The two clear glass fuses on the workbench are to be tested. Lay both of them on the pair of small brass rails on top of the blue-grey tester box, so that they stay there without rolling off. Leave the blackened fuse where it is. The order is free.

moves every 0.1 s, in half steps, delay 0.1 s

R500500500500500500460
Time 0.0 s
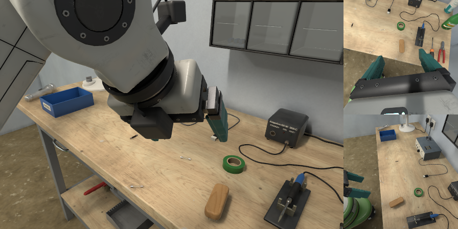C527 R505543320537577552592479466094e418554289

R500504507499500502460
R500512519499500502460
R498524537498500503460
R499536551499502506463
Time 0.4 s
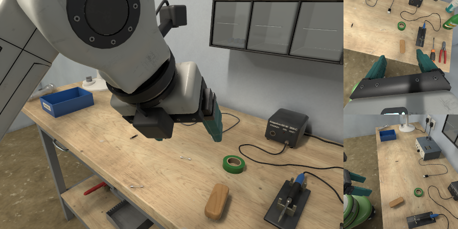C527 R505545322536578551592479466077e419555289

R501546567496502510500
R501554578495500511500e515526526
R500556583495500511500e515524526
R500558583496502510500e516530531
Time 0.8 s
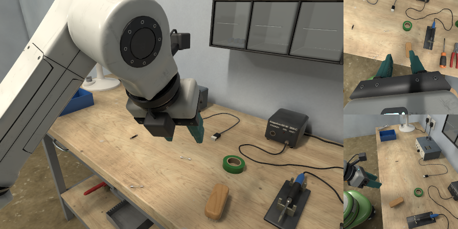C527 R505555337531582549593485466045e421561294

R502560584496502510500e518530535
R500560583495502511500e519526538
R501560581495500511500e519524538
R501562581495500511500e518524539
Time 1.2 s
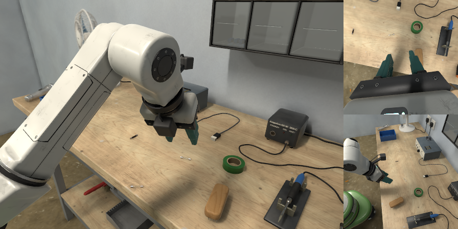C527 R506568355525585546593491465045e425567301

R502566579495500511500e518524542
R503566575495500508500e516524543
R504564566495500508500e513522539
R503558556497502508500e511518535
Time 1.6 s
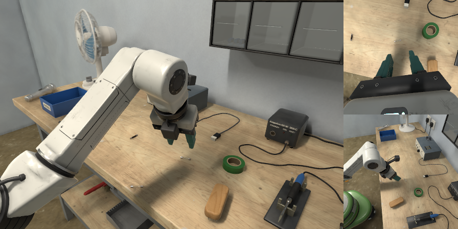C527 R506582371519589542594497465045e429572310

R502548542499502506500
R503534525498500503500
R503520511
R501508503
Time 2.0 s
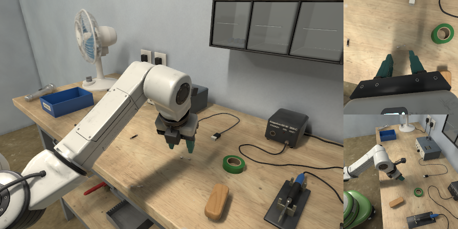C527 R507591379515590541594500465045e430575316

hold
hold
R502500501
R504506509
R507512516
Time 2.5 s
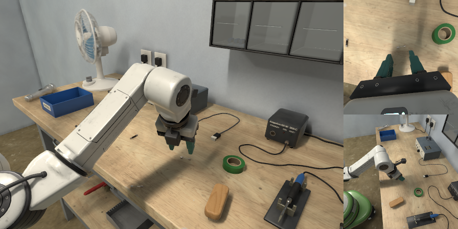C527 R507592379515590541594500465045e430576317

R510522525
R514530530
R514538530
R512538526e504508517
